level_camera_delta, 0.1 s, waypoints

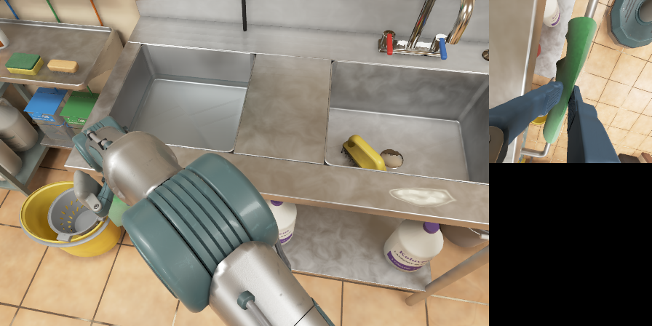R -266 750 360, -1 100 0, -17 0 -99, 15. Camera 1623, -4 85 53, 100 4 0

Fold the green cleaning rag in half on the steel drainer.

R500488498500500499485
